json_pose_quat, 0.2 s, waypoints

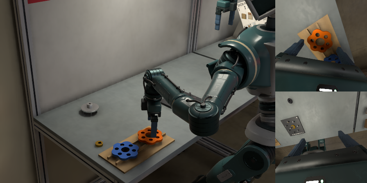R 339 -200 331, -1 -1 -100, 0 -100 1, 110. L 239 417 76, 0 0 -100, -74 68 -1, 110. Base. Camera -495 1285 818, 61 -65 -46, -72 -69 3
{"right": {"position": [0.339, -0.200, 0.331], "rotation": [0.003, 1.000, 0.000, -0.003], "gripper": 0.110}, "left": {"position": [0.239, 0.417, 0.076], "rotation": [0.001, -0.403, 0.915, -0.003], "gripper": 0.110}, "base": [0.000, 0.000, 0.000]}

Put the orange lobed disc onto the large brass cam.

{"left": {"position": [0.240, 0.416, 0.065]}}
